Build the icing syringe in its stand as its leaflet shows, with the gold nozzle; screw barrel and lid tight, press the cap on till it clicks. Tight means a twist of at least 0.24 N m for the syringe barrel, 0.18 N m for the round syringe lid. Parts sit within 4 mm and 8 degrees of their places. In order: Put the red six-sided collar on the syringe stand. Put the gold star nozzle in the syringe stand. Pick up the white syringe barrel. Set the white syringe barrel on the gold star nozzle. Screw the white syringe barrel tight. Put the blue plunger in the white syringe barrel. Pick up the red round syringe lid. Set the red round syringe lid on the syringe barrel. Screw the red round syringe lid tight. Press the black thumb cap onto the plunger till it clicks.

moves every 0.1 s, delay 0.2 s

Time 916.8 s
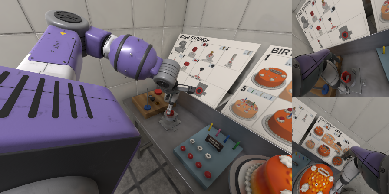C536 R590520258500600500585500553096t515488623i521606624m504606625r487607622e594510185 L531586350499600499455498411068t515509624i518397625m506455584r490460566e449512336 E558535

Lm500500496
hold
hold
L499490500t500492501i500510502
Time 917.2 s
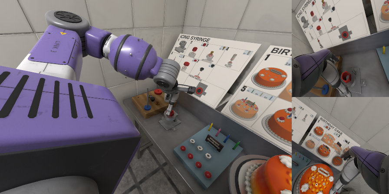C536 R590520258500600500585500553096t515488623i521606624m504606625r487607622e594510185 L531586350499600499455498411071t515512623i515394623m506456575r490460566e449512336 E558535

L498478502t500487501i500515502
L495468510t500486499i500516497
L493465518500502500500t500488495i500512492
L492474519500512500500t500489488i500511484
